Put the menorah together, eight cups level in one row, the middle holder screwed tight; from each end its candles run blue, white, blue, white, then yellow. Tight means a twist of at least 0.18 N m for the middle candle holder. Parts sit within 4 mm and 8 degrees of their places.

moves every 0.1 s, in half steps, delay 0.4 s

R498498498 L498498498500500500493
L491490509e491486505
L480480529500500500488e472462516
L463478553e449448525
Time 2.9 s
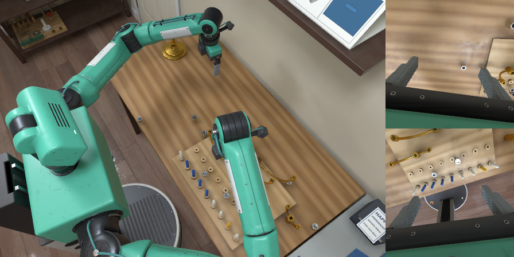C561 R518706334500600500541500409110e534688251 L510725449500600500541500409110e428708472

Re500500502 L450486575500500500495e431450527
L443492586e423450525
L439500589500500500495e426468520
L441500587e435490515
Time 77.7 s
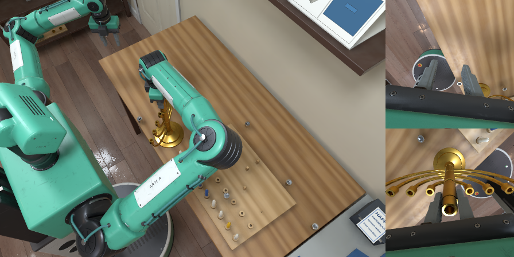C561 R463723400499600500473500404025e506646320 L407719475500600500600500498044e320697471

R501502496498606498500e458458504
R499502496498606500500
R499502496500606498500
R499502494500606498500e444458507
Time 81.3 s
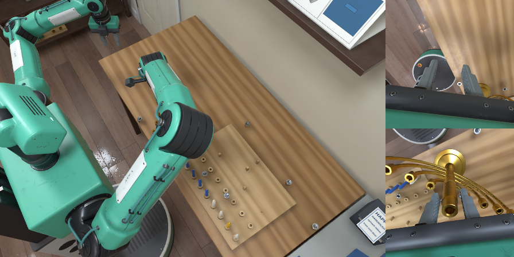C561 R463723400500600500449500586037e493631320 L407719475500600500600500498044e320697471

R500500498500400502500
R502500498502400502500e529540506
R500500498502398500500
R497498496500400500500
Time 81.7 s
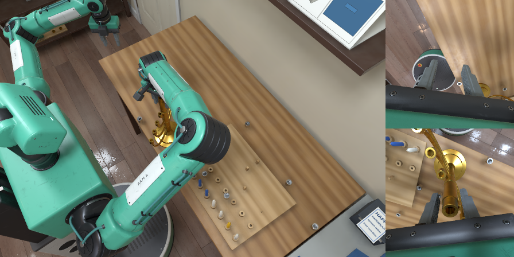C561 R463723400499600499401499517037e502640320 L407719475500600500600500498044e320697471

R497498496500400500500
R500500498500400502500e519538508
R500500498500400502500
R499498496500400500500
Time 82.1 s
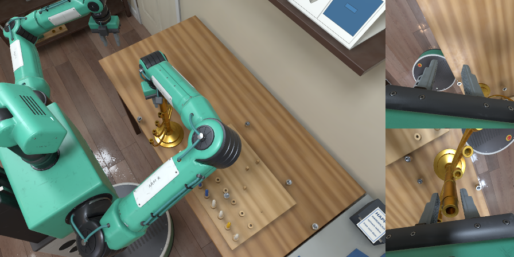C561 R463723400500600499412499452037e508649321 L407719475500600500600500498044e320697471

R499498494500400500500
R497500496500398500500e511532509
R500500498502400500500
R500498498500422500500
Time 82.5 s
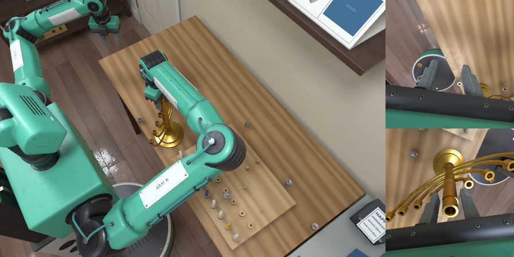C561 R463723400499600499470499405037e512657322 L407719475500600500600500498044e320697471

R500498498500464500500
R499498496500492500500
R497498496
R497498496500500500476
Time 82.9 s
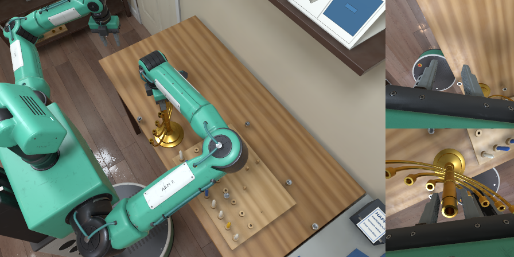C561 R463723400500600499539499408037e515663323 L407719475500600500600500498044e320697471

R500498498
hold
hold
R502498498500524500500
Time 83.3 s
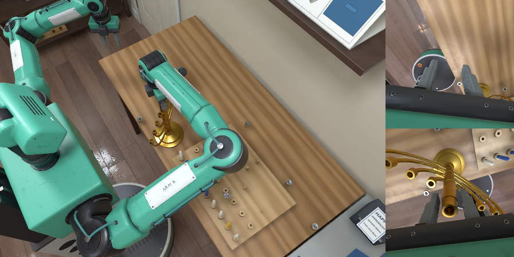C561 R463723400500600499543499410028e515664323 L407719475500600500600500498044e320697471

R502500498500566500500e492478497
R501500496500594500500
R501498496500602498500
R501498496500602498500
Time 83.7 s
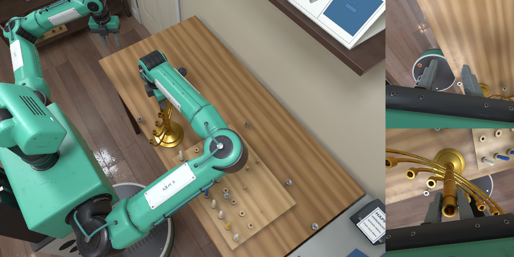C561 R463723400500600499530499405025e514663323 L407719475500600500600500498044e320697471

R501498496500602498500e481464496
R499498496500604498500
R499498496498604498500
R499498496498602500500e476460499
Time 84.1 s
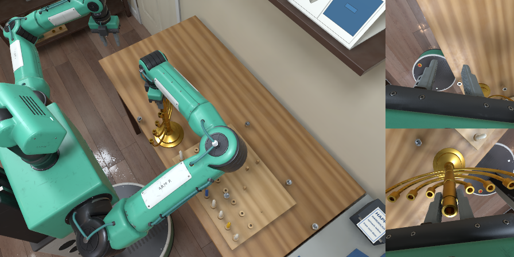C561 R463723400499600500465499406025e512657322 L407719475500600500600500498044e320697471

R499498496498602500500
R499498496498602498500
R499498496498602498500
R499498496500602500500e466460501
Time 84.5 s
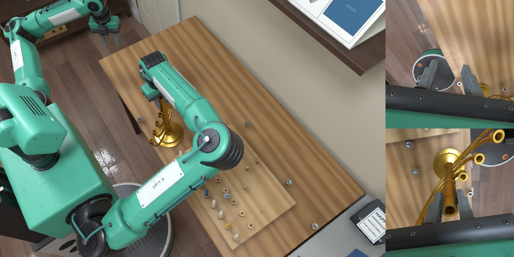C561 R463723401499600500409499459025e507648320 L407719475500600500600500498044e320697471

R497498496500602500500
R497498496500602500500
R497498496500602500500
R497498496498602500500e452460504
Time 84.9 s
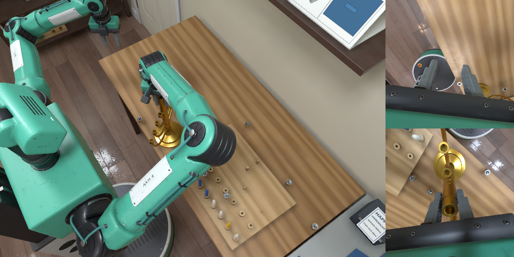C561 R463723401499600500406499535025e501639320 L407719475500600500600500498044e320697471

R497498496498602500500
R497498496500602498500
R497498496500602498500
R497498496498602498500
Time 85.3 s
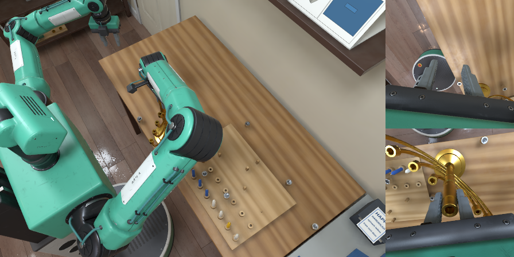C561 R463723401499600500458499591025e492630320 L407719475500600500600500498044e320697471

R497498496498602498500
R497498496500602498500
R497496496500600500500
R497496496500600500500
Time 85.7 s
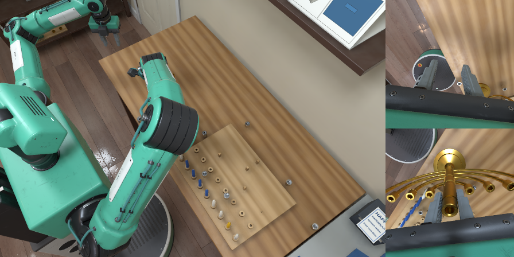C561 R463723400500600500534500594025e480622320 L407719475500600500600500498044e320697471

R497496496498602498500
R497496496498580498500
R498496498500536498500
R500496498500508500500
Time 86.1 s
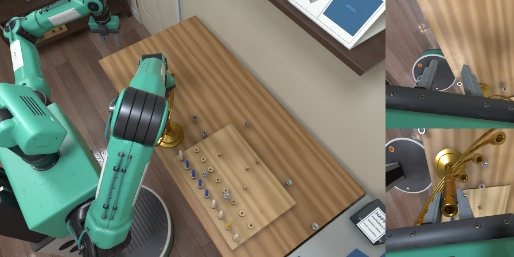C561 R463723400500600500590500543025e465616322 L407719475500600500600500498044e320697471

hold
hold
hold
R498496498500498500514
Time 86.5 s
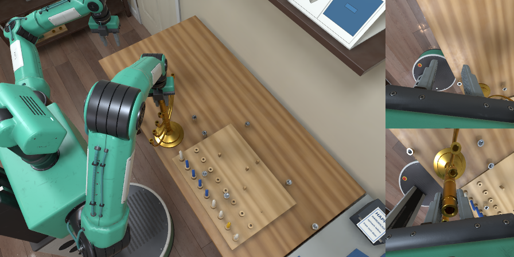C561 R463723400500600499600500508025e458615324 L407719475500600500600500498044e320697471

R498496498500498500512
R499498496
hold
R501498496500492500500
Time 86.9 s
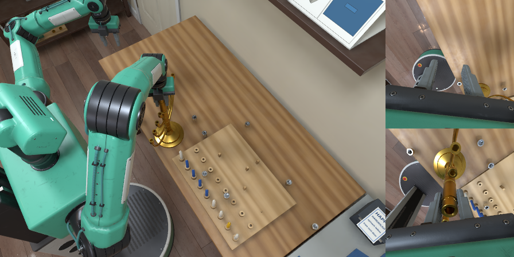C561 R463723401500600499600500508038e458615324 L407719475500600500600500498044e320697471

R499498496500454500500
R499500496500414500500
R501500496502396502500
R501498496502392502500
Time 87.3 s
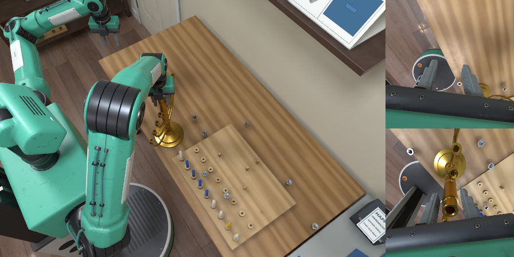C561 R463723400500600499599500511037e458615324 L407719475500600500600500498044e320697471

R499498496500392500500
R498498498500392500500
R498498498500392500500
R497500496500392500500
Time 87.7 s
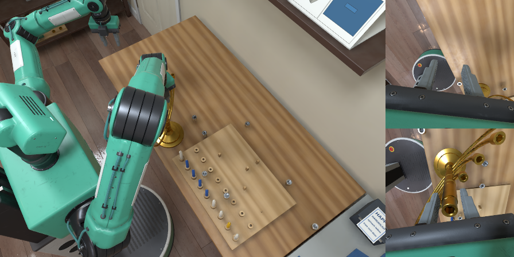C561 R464723400500600500567500574037e473619321 L407719475500600500600500498044e320697471

R499500496502392502500
R500498498502392502500
R499498496500394500500e545542504
R499498496500392500500
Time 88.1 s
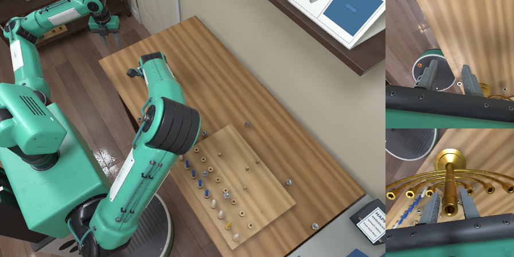C561 R463723400500600499490501600037e487627320 L407719475500600500600500498044e320697471

R498498498500392500500
R500500498500394500500e535544507
R500500498500392500500
R499498496500392502500
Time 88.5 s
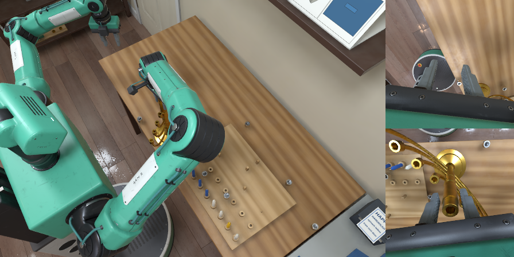C561 R463723400499600500420500560037e498637320 L407719475500600500600500498044e320697471

R499498496500392502500e529544504
R499500496502392500500
R497500496502392500500
R499498496500392502500e519540508
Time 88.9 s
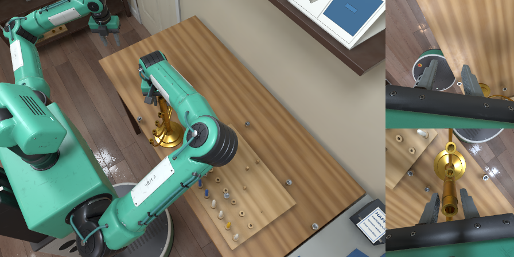C561 R463723400499600499404499472037e506646321 L407719475500600500600500498044e320697471

R499498496498392500500
R499498496500392500500
R497498496500392502500e515536508
R499500496500398500500
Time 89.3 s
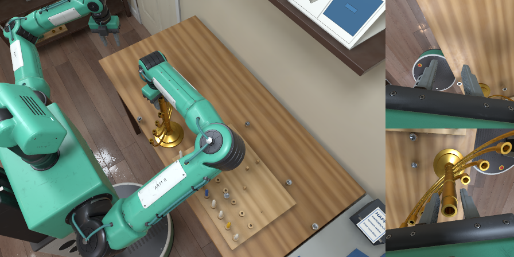C561 R463723400499600499455499410037e511655321 L407719475500600500600500498044e320697471

R499500496500436500500
hold
R500498498500498500500
R500498498500500500476
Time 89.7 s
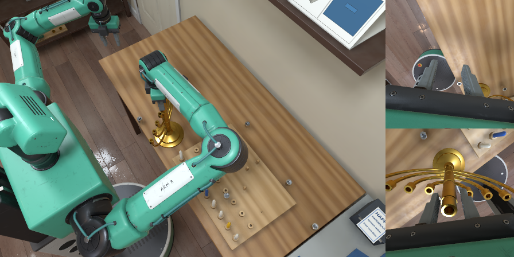C561 R463723400500600499524499403037e514662323 L407719475500600500600500498044e320697471

hold
hold
hold
R499498496500508500500
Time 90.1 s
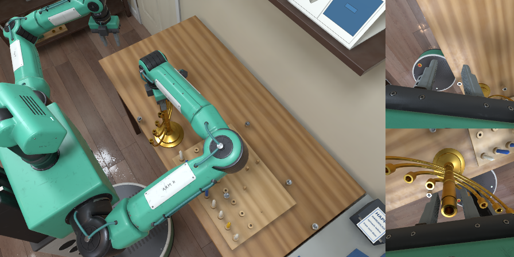C561 R463723400500600499533499406035e515663323 L407719475500600500600500498044e320697471

R499498496500544500500
R499498496500582498500e490474497
R499498496500600498500
R499498496500602498500
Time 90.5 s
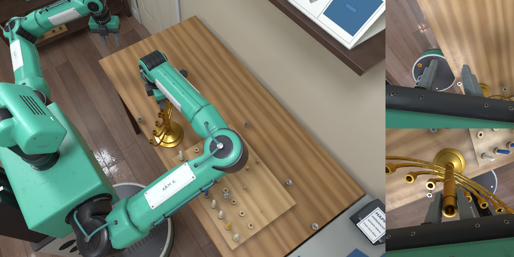C561 R463723400499600499531499405025e515663323 L407719475500600500600500498044e320697471

R499498496500602500500e481464496
R499498494500602500500
R499498496498602498500
R499496496498602498500
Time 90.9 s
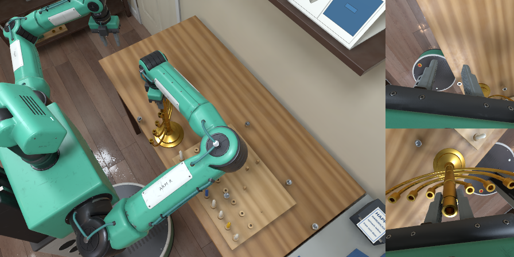C561 R463723400499600500463499407025e512657322 L407719475500600500600500498044e320697471

R499496496500602500500e474460499
R497498496500602500500
R497498496500602500500
R497498496500602500500
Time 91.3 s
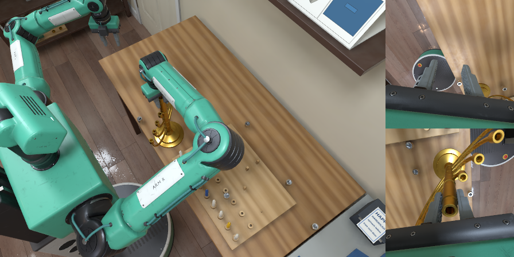C561 R463723400499600500408499460025e508649321 L407719475500600500600500498044e320697471

R499498496498602500500e462458501
R499496496498602500500
R499496496500602498500
R499496496500600498500
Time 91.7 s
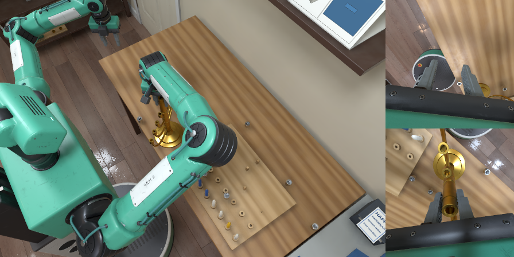C561 R463723400499600500411499545025e502640320 L407719475500600500600500498044e320697471

R499496496500602498500
R499496496500602498500
R499496496500602498500
R499496496498602498500e437462510
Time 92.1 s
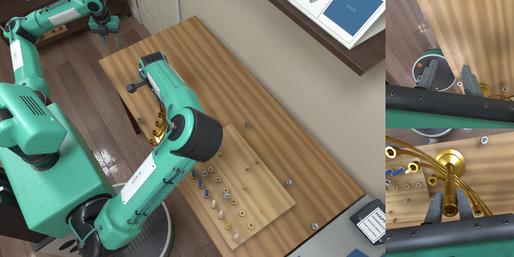C561 R463723400499600500468500595025e493631319 L407719475500600500600500498044e320697471

R499496496498602498500
R499496496500600498500
R499496496500602498500
R499496496500602498500
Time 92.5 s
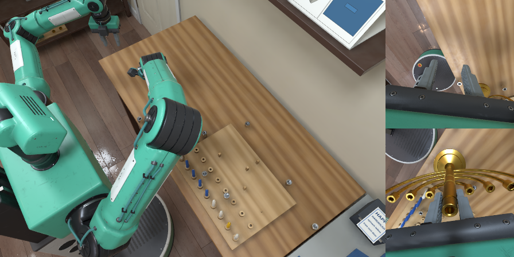C561 R463723400500600500544500590025e481623320 L407719475500600500600500498044e320697471

R499496496498600498500
R499498494498592498500e400482525
R499496496500558498500e412488522
R499496496500522498500
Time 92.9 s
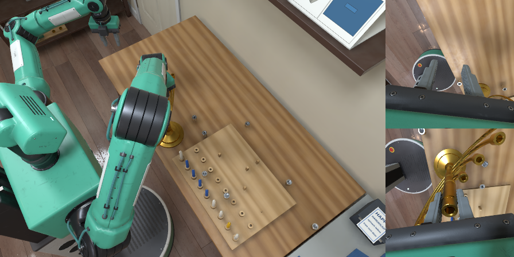C561 R463724400500600500591500542025e466616322 L407719475500600500600500498044e320697471

hold
hold
R499496496500498500514
R499496496500498500512
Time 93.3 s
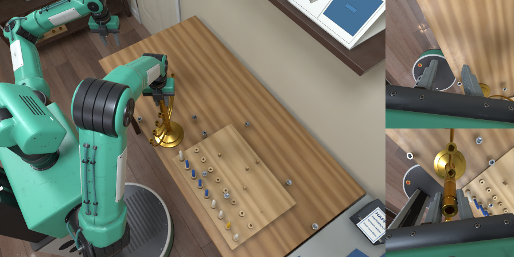C561 R463724400500600500600500497025e452614325 L407719475500600500600500498044e320697471

hold
hold
R499500496500496500500
R499500496500460500500
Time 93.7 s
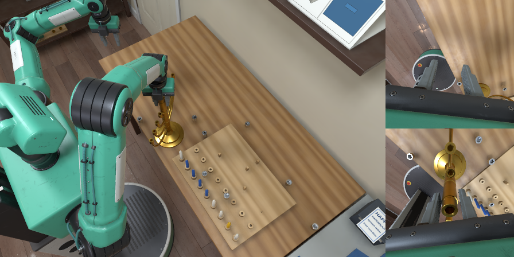C561 R463723400500600500600500498037e452613325 L407719475500600500600500498044e320697471

R499498496500420500500
R502498498500402500500
R502498498500398500500
R500498498500396500500
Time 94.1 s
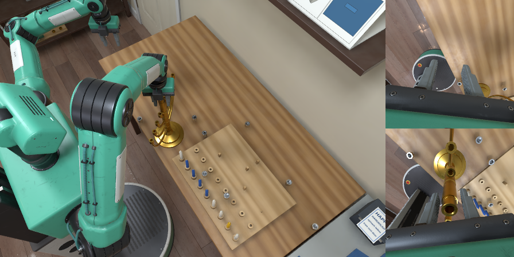C561 R463723400500600499598500519037e454614325 L406719475500600500600500498044e320697471

R497498496502396500500
R497498496502398502500
R497498496500396500500
R500500498500398500500
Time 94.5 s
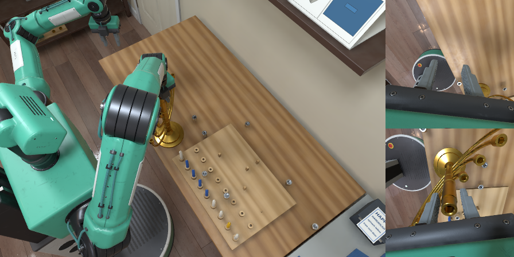C561 R464723400500600499564500577037e469618322 L407719475500600500600500498044e320697471

R498500498500398500500
R497498496500398500500
R499498496500398502500e549540502
R499500496500396502500
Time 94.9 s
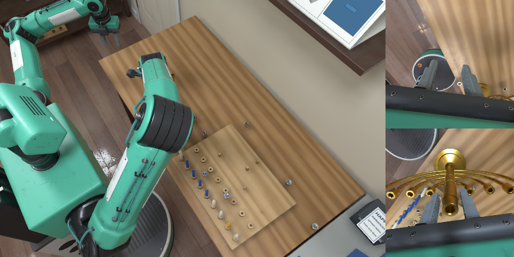C561 R463723400500600500480500598037e484625320 L407719475500600500600500498044e320697471

R499498496502396500500
R500498498502398500500
R500500498500398500500
R500500498500396500500e531544508
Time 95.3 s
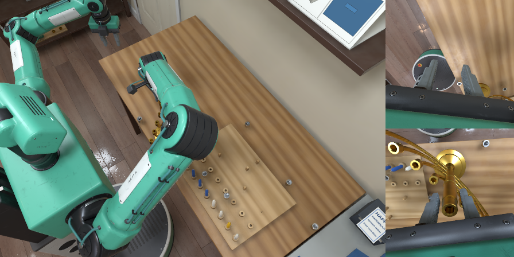C561 R463723400499600500416500555037e495633320 L407719475500600500600500498044e320697471

R500498498500396502500
R497498496500398502500
R499500494500398500500e523538509
R499500494500398500500
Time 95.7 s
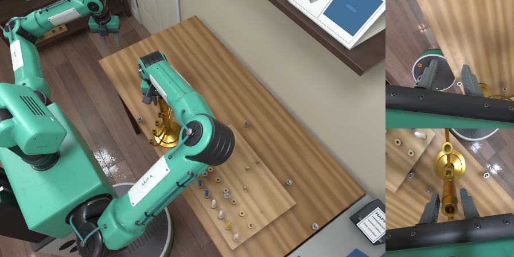C561 R463723401500600500401500489037e503643320 L407719475500600500600500498044e320697471

R497498496500396500500
R500498498500396500500e517538508
R502498498500396502500
R499500496500398502500
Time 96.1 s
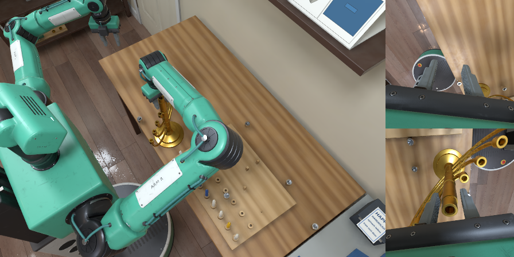C561 R463723400499600499446499416037e509651321 L407719475500600500600500498044e320697471

R499500496500402500500e511530509
R499498496500436500500
R498498498500476500500
hold
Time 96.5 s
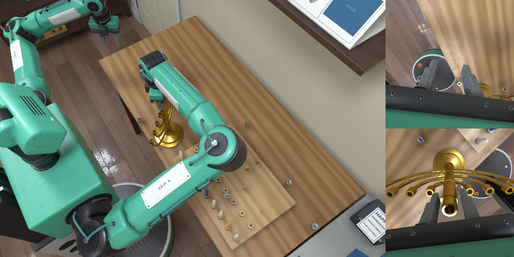C561 R463723400499600499512499401037e513660322 L407719475500600500600500498044e320697471

R499498496500500500476
hold
hold
hold
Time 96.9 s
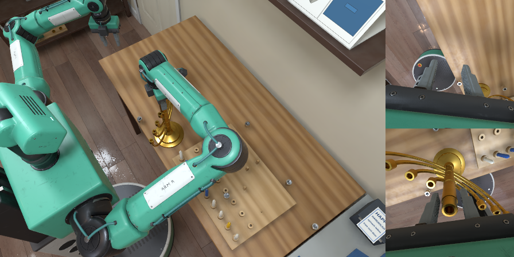C561 R463723400500600499540499408037e514662323 L407719475500600500600500498044e320697471

R499498496500506500500
R499500496500540500500
R499500496500580498500
R499500496500598498500e484468498
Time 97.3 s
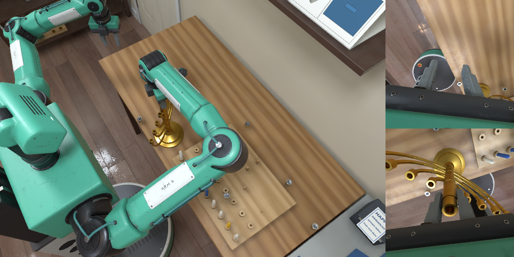C561 R463723400500600499540499408025e514662323 L407719475500600500600500498044e320697471

R499500496500602498500
R499498496500602498500
R499498496498602498500e478462499
R499498496498602498500
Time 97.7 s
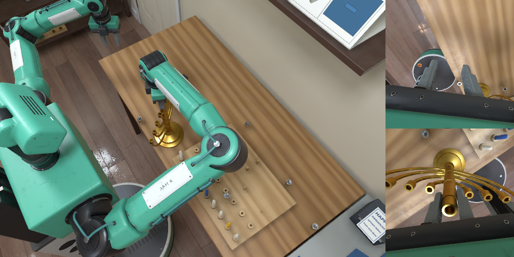C561 R463723400499600499481499402025e512658322 L407719475500600500600500498044e320697471

R499498496498602498500
R499500496500602500500e476462499
R499500496500602500500
R499500496500602500500
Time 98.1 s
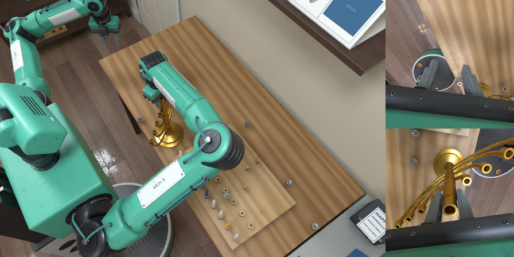C561 R463723400499600500417499444025e508649321 L407719475500600500600500498044e320697471

R499498496498602500500e464462501
R499498496498602500500
R499498496500602498500
R499498496500602498500
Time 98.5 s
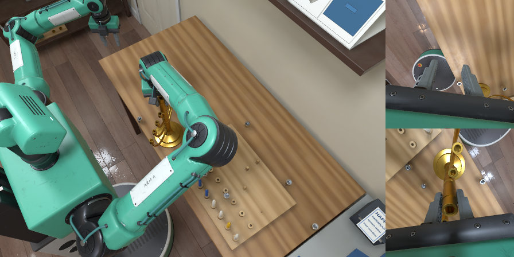C561 R463723401499600500400499508025e502641320 L407719475500600500600500498044e320697471

R497498496500602500500
R497498496500602500500e447460509
R497498496498600498500
R497498496498600498500
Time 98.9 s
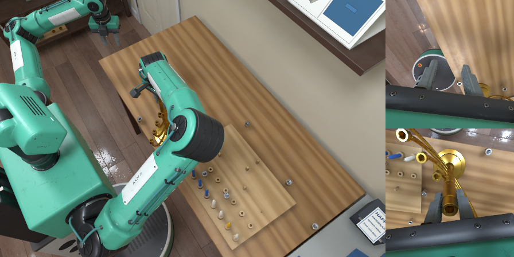C561 R463723401499600500435499576025e494632319 L407719475500600500600500498044e320697471

R497498496500602498500
R499498496500602498500
R499498496500602498500
R499498496498602498500
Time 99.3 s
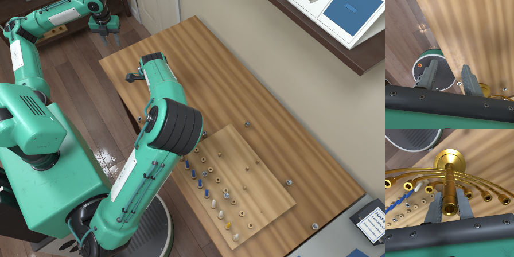C561 R463723400499600500507500600025e482623320 L407719475500600500600500498044e320697471

R499498496498602500500
R499498496500600500500
R500498498500596498500
R500496498498564498500
